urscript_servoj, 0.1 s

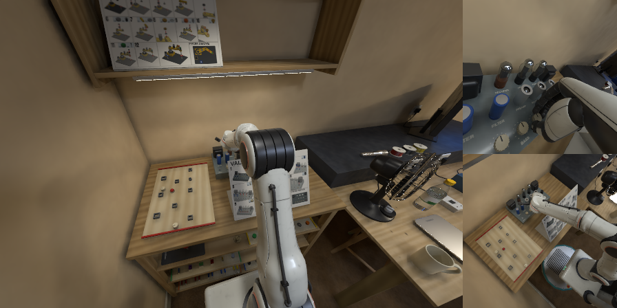R joints 3 29 95 -61 48 76, 728 -137 898, 5 -1 -100, 52 -85 3, 14, tips 21 49 176, 34 83 178, 9 84 178, -15 61 79, -31 59 72. Torso joints 465. Base. Camera 25 133 1545, 77 -21 -61, -27 -96 0
servoj([0.0574, 0.4989, 1.6543, -1.0728, 0.8449, 1.3330])
rq_move(230)
set_thumb([0.021, 0.049, 0.176])
set_index([0.034, 0.083, 0.178])
set_middle([0.009, 0.084, 0.178])
set_ring([-0.015, 0.061, 0.079])
set_little([-0.031, 0.059, 0.072])
set_torso([0.465])
set_base([0.000, 0.000, 0.0000])

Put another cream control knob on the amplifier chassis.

servoj([0.0578, 0.4942, 1.6542, -1.0656, 0.8487, 1.3231])
rq_move(254)
set_thumb([0.026, 0.080, 0.164])
set_index([0.031, 0.068, 0.172])
set_middle([0.008, 0.068, 0.171])
set_ring([-0.015, 0.062, 0.079])
set_little([-0.031, 0.060, 0.071])
set_base([0.000, 0.000, 0.0004])
